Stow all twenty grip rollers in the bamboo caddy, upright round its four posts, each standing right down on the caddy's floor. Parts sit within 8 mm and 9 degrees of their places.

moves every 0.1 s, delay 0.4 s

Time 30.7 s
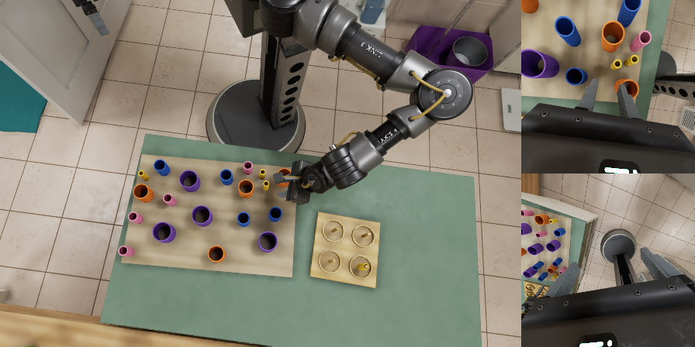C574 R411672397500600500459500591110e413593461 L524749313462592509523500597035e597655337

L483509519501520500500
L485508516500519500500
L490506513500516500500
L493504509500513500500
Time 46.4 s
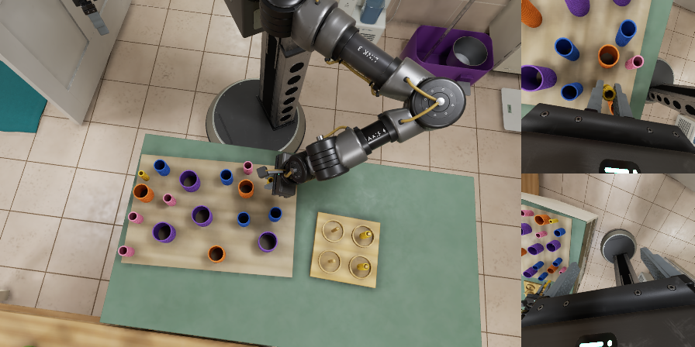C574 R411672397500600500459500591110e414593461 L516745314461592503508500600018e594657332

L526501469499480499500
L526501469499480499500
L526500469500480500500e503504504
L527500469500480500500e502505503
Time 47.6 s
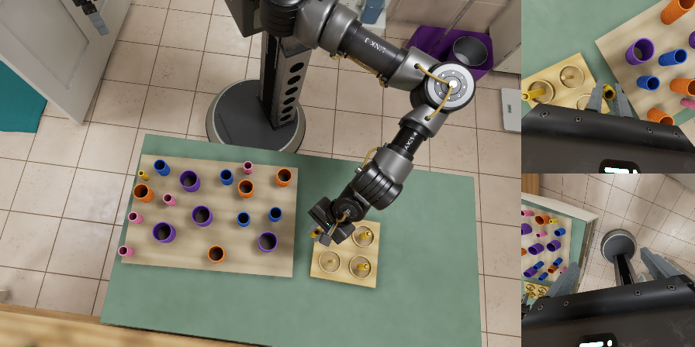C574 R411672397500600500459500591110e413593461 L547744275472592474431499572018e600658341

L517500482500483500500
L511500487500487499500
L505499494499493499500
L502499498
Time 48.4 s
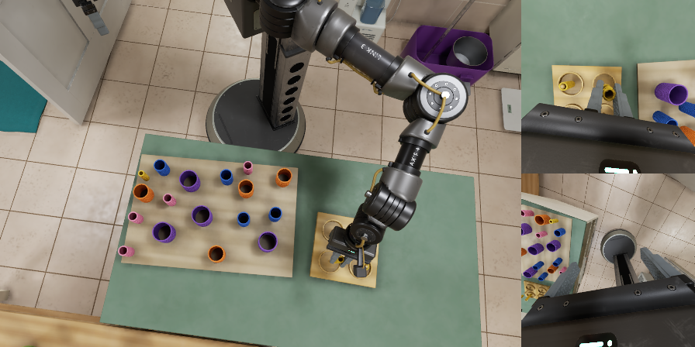C574 R411672397500600500459500591110e414593461 L562744258486592464407500536018e597660336

L499510500
L499513500
L500513500
L500513500e498508498
L500516500e498512499
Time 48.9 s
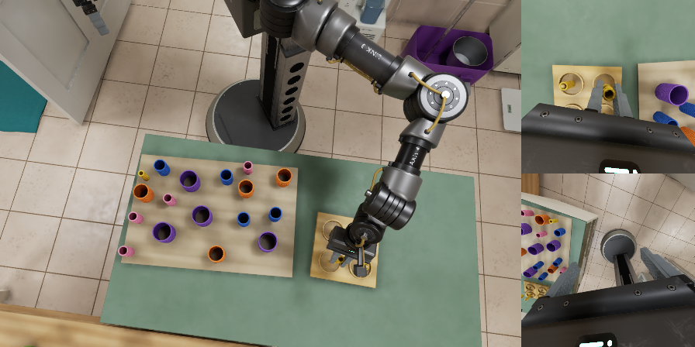C574 R411672397500600500459500591110e414593461 L562745258486592464406500535018e597660336

L500523500
L500531501
L500531501
L500524500
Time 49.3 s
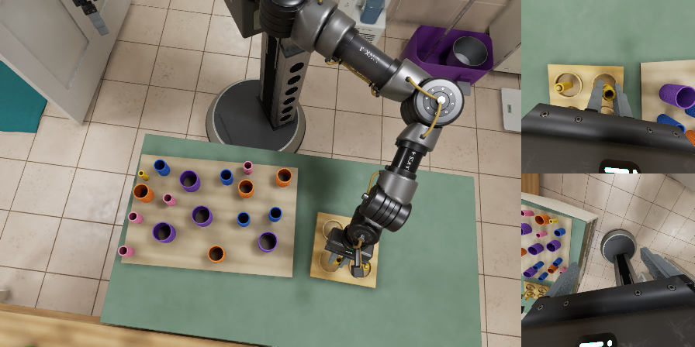C574 R411672397500600500459500591110e414593461 L562750258486592464407500536018e596663335

L500513500
L500505501
hold
hold
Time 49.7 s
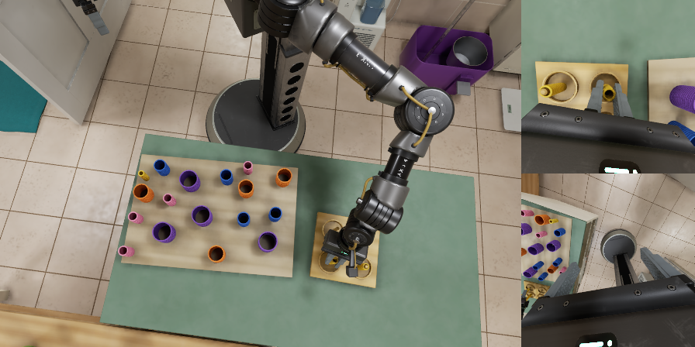C574 R411672397500600500459500591110e414593461 L562761258486592464407500535018e594668333

hold
L500500500500500500515
L500500500500500500512
hold
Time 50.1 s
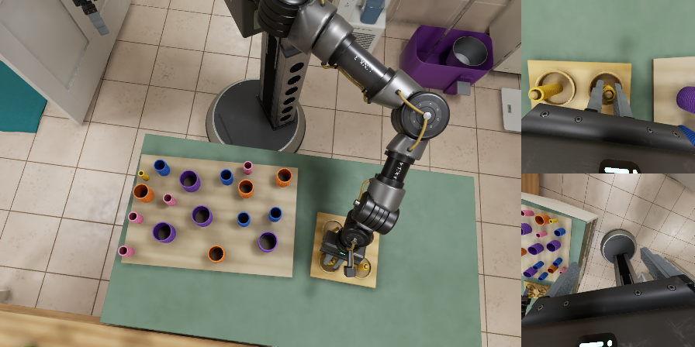C574 R411672397500600500459500591110e414593461 L562765258486592463407500536018e593670333

hold
hold
hold
L500488500
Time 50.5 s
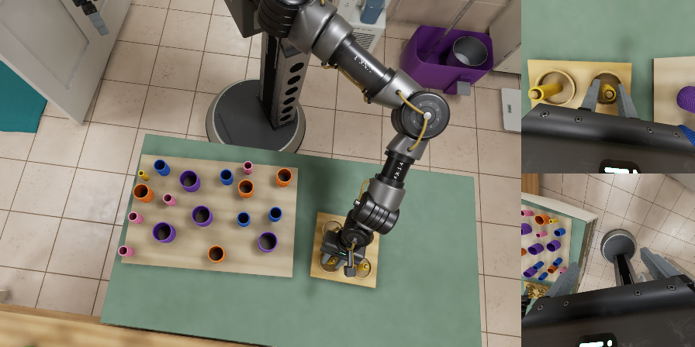C574 R411672397500600500459500591110e414593461 L562765258486592464407500536030e593670333

L500476500e505489504
L498465502e507484506
L493462504500501500505e507484507
L479468510500504500500
L464479515501509500500
L454490519501514500500
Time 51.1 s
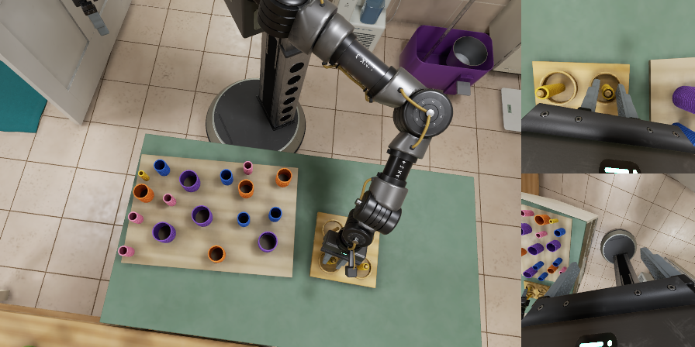C574 R411672397500600500459500591110e414593461 L562760258486592463407500536030e594667334

L451497520500518500500e494500492
L451501521500520501500e493502491
L452501521500520501500e490503488
L452500522500520500500e489499486
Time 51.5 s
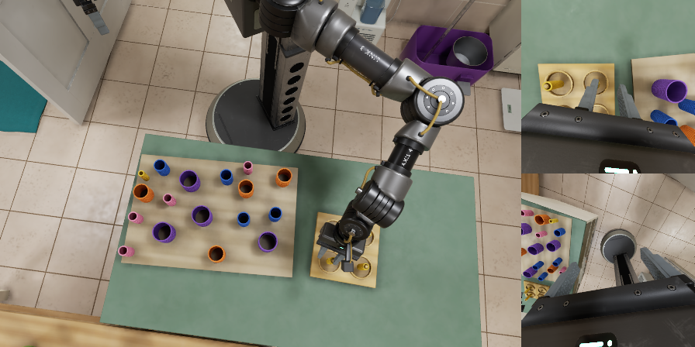C574 R412672397500600500459500591110e414593461 L554748262484592465409500541035e596662335

L452500522500519500500e485500483
L452501522501519500500e483500481
L451500522501520501500e481500480
L452500522500520501500e478501479
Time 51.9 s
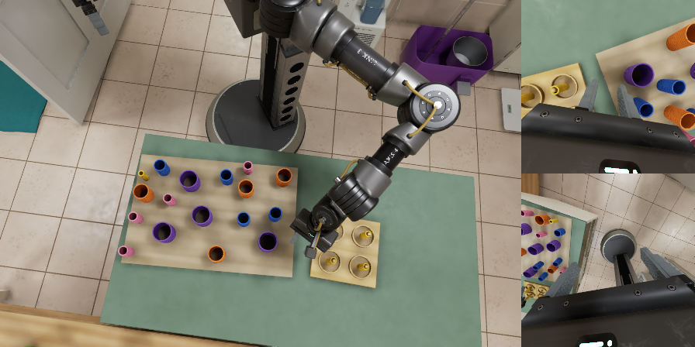C574 R411672397500600500459500591110e414593461 L534747270475592470423500564035e593662331

L453500521500520500500
L453500522500519500500
L452500523500519500500
L453500522500519501500
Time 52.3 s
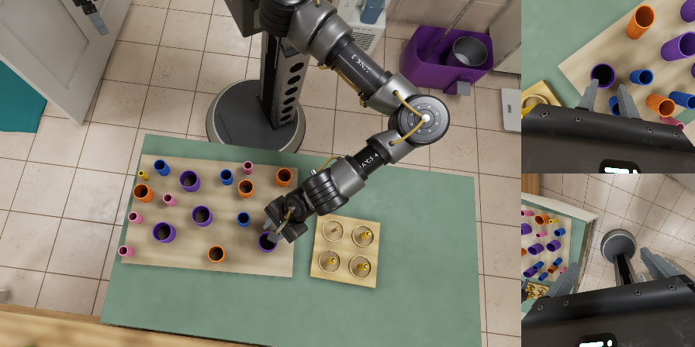C574 R411672397500600500459500591110e413593461 L514748279468592478443500582035e586661324

L453501522501520501500
L453501522501520500500
L454500522500519500500
L454500522500519500500
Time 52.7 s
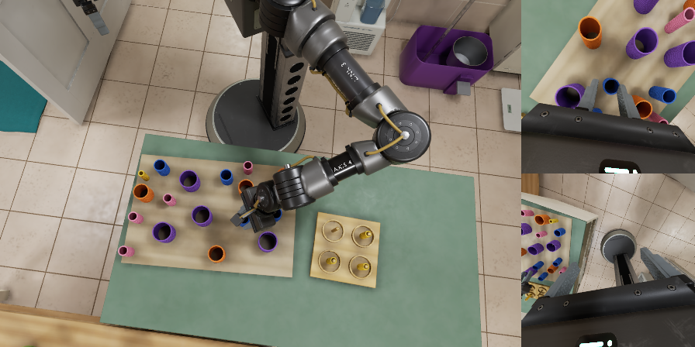C574 R412672397500600500459500591110e413593461 L495748288463592487468500595035e575660314

L454500522500519500500
L453500522500520500500
L453500522500520501500
L454500522500519501500e449495489
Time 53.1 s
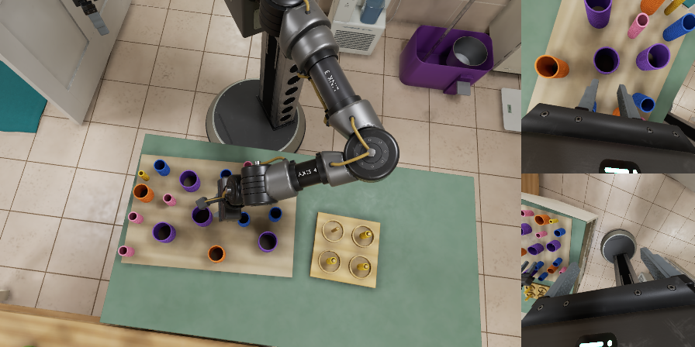C574 R411672397500600500459500591110e413593461 L476748298461592499496500600035e559659305

L454500522500519500500
L455500522500519500500
L455502523500519500500
L455504522500520500500
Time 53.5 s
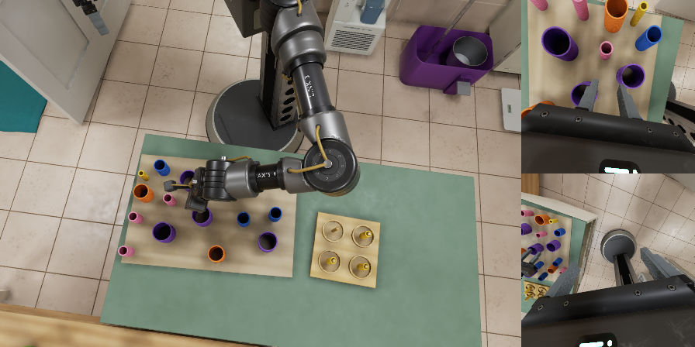C574 R411672397500600500459500591110e413593461 L457748307462592509524500597035e539658298

L457508521500519500500e444501505
L461511519500519500500e448502509
L466511516500519501500e453504509
L475509512500516501500e465504509
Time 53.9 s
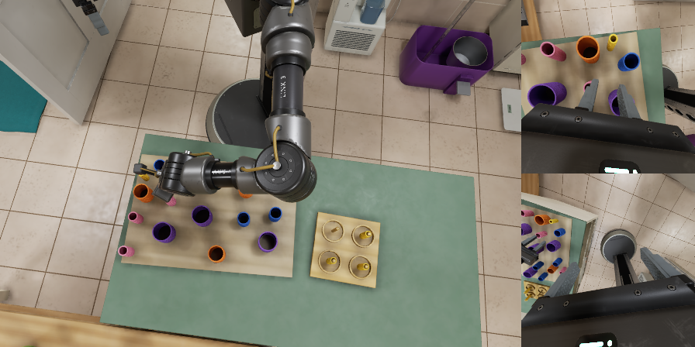C574 R411672397500600500459500591110e413592461 L438749316466592519549500587035e516657296

L484508509500512500500e473502508
L492504505500507500500
hold
hold
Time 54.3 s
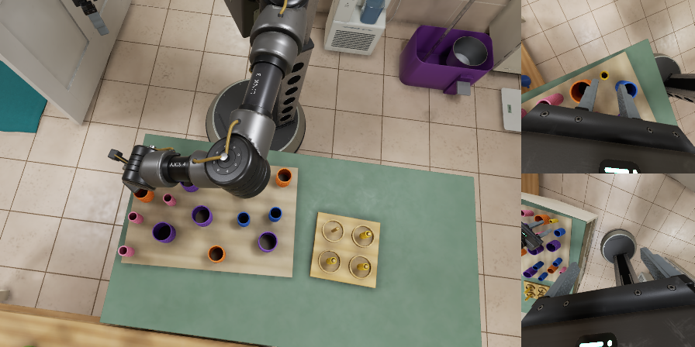C574 R411672397500600500459500591110e414593461 L421753324473592528571499570035e495658299

hold
hold
L500514500
L500527500
